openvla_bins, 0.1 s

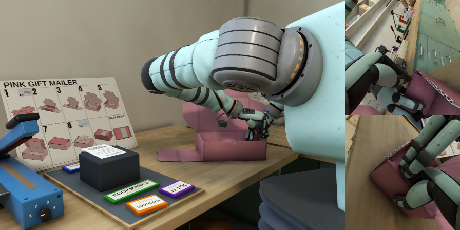R 305 109 1028, 5 95 31, -99 8 -9, 10, tips 12 28 103, 18 50 104, 3 51 104. L 303 66 975, 43 81 39, -90 32 30, 0, tips 11 -43 103, 18 -38 104, 3 -44 106. Base. Camera 1118, 1 -98 -17

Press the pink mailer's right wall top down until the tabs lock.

128 126 127 129 127 141 32 128 128 128 128 129 129 128 128 128 128 128 128 128 128 128 0 128 128 128 128 128 128 128 128 128 128 128 128
